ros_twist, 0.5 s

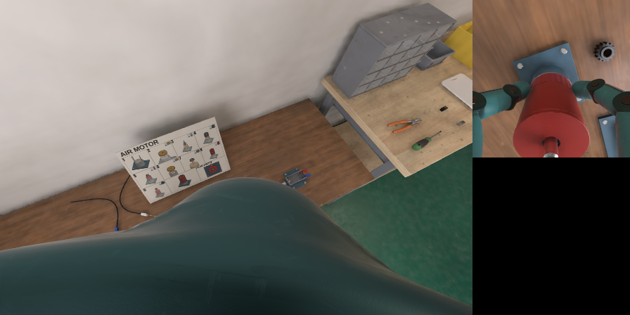R 75 347 66, 0 0 -100, -96 28 0, 53, tips 0 -35 152, 30 17 152, -30 17 152. Base. Camera 91 8 957, 44 6 -90, 14 -99 0

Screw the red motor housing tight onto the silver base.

twist: {linear: {x: 0.000, y: 0.000, z: 0.000}, angular: {x: 0.01, y: 0.00, z: -0.45}}
gripper: {position: 0.038}
thumb: {thumb_x: 0.000, thumb_y: 0.000, thumb_z: 0.000}
index: {index_x: 0.000, index_y: 0.000, index_z: 0.000}
middle: {middle_x: -0.002, middle_y: 0.001, middle_z: 0.001}
cmd_vel: {linear: {x: 0.000, y: 0.000}, angular: {z: 0.000}}
